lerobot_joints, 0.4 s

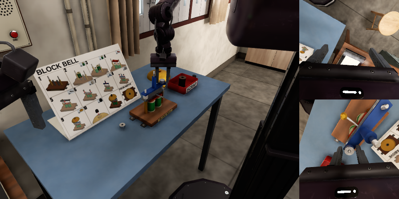R joints 86 47 -122 115 -59 -17 -133, 355 -195 969, 0 -1 -100, 96 29 0, 35. L joints -32 125 11 100 -60 24 120, 450 441 1158, 0 0 -100, 0 100 0, 110. Torso joints 920. Base. Camera 180 572 1382, 25 -79 -56, -96 -29 0
{"right_j1.pos": 86.2, "right_j2.pos": 47.3, "right_j3.pos": -121.7, "right_j4.pos": 115.5, "right_j5.pos": -59.4, "right_j6.pos": -16.7, "right_j7.pos": -132.5, "right_grip.pos": 32, "left_j1.pos": -31.8, "left_j2.pos": 124.6, "left_j3.pos": 11.4, "left_j4.pos": 99.9, "left_j5.pos": -60.0, "left_j6.pos": 24.2, "left_j7.pos": 119.8, "left_grip.pos": 100, "t1.pos": 920.5, "forward.pos": 0.0, "left.pos": 0.0, "turn_left.pos": 0.0}

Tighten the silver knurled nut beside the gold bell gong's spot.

{"right_j1.pos": 85.6, "right_j2.pos": 48.0, "right_j3.pos": -121.0, "right_j4.pos": 115.4, "right_j5.pos": -59.4, "right_j6.pos": -16.7, "right_j7.pos": -126.1, "right_grip.pos": 14, "left_j1.pos": -31.8, "left_j2.pos": 124.5, "left_j3.pos": 11.4, "left_j4.pos": 100.0, "left_j5.pos": -60.0, "left_j6.pos": 24.1, "left_j7.pos": 119.8, "left_grip.pos": 100, "t1.pos": 920.9, "forward.pos": 0.0, "left.pos": 0.0, "turn_left.pos": 0.0}
